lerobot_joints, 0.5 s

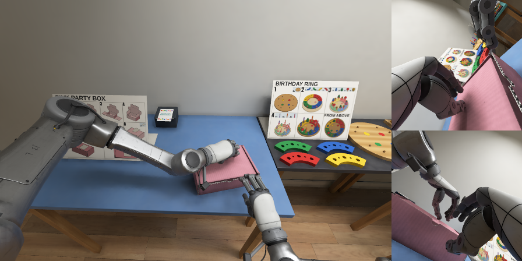R joints 18 58 -84 125 -77 -77 113, 438 -170 892, 83 14 -53, 53 9 85, 48, tips 13 19 134, 25 83 136, 7 83 135, -11 84 132. L joints 79 32 -110 102 -35 -38 105, 578 -137 901, 53 -34 -78, -23 83 -51, 14, tips 16 -36 134, 25 -66 135, 7 -66 135, -11 -67 131. Torso joints 722. Base. Head 0 41. Camera 137 0 1428, 75 0 -66, 0 -100 0
{"right_j1.pos": 17.7, "right_j2.pos": 57.9, "right_j3.pos": -84.3, "right_j4.pos": 124.9, "right_j5.pos": -77.3, "right_j6.pos": -76.9, "right_j7.pos": 112.8, "right_grip.pos": 46, "right_thumb_x.pos": 13.3, "right_thumb_y.pos": 18.7, "right_thumb_z.pos": 134.3, "right_index_x.pos": 24.9, "right_index_y.pos": 83.1, "right_index_z.pos": 135.5, "right_middle_x.pos": 6.7, "right_middle_y.pos": 83.1, "right_middle_z.pos": 135.5, "right_ring_x.pos": -11.2, "right_ring_y.pos": 83.6, "right_ring_z.pos": 131.6, "left_j1.pos": 79.0, "left_j2.pos": 32.0, "left_j3.pos": -110.2, "left_j4.pos": 102.1, "left_j5.pos": -35.2, "left_j6.pos": -38.4, "left_j7.pos": 104.6, "left_grip.pos": 14, "left_thumb_x.pos": 16.2, "left_thumb_y.pos": -36.0, "left_thumb_z.pos": 133.6, "left_index_x.pos": 24.7, "left_index_y.pos": -66.3, "left_index_z.pos": 135.2, "left_middle_x.pos": 6.7, "left_middle_y.pos": -66.4, "left_middle_z.pos": 135.3, "left_ring_x.pos": -11.2, "left_ring_y.pos": -66.6, "left_ring_z.pos": 130.9, "t1.pos": 721.6, "forward.pos": 0.0, "left.pos": 0.0, "turn_left.pos": 0.0, "pan.pos": 0.1, "tilt.pos": 41.4}

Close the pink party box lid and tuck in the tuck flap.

{"right_j1.pos": 17.7, "right_j2.pos": 57.9, "right_j3.pos": -84.3, "right_j4.pos": 125.0, "right_j5.pos": -77.2, "right_j6.pos": -76.8, "right_j7.pos": 112.7, "right_grip.pos": 46, "right_thumb_x.pos": 13.6, "right_thumb_y.pos": 18.8, "right_thumb_z.pos": 134.4, "right_index_x.pos": 25.0, "right_index_y.pos": 82.9, "right_index_z.pos": 135.5, "right_middle_x.pos": 6.7, "right_middle_y.pos": 83.8, "right_middle_z.pos": 135.6, "right_ring_x.pos": -11.1, "right_ring_y.pos": 84.0, "right_ring_z.pos": 131.6, "left_j1.pos": 78.9, "left_j2.pos": 32.1, "left_j3.pos": -109.9, "left_j4.pos": 102.0, "left_j5.pos": -35.0, "left_j6.pos": -37.9, "left_j7.pos": 104.5, "left_grip.pos": 19, "left_thumb_x.pos": 14.9, "left_thumb_y.pos": -30.0, "left_thumb_z.pos": 134.9, "left_index_x.pos": 24.7, "left_index_y.pos": -66.4, "left_index_z.pos": 135.1, "left_middle_x.pos": 6.6, "left_middle_y.pos": -66.6, "left_middle_z.pos": 135.3, "left_ring_x.pos": -11.2, "left_ring_y.pos": -66.4, "left_ring_z.pos": 130.8, "t1.pos": 721.2, "forward.pos": 0.0, "left.pos": 0.0, "turn_left.pos": 0.0, "pan.pos": 0.1, "tilt.pos": 41.4}
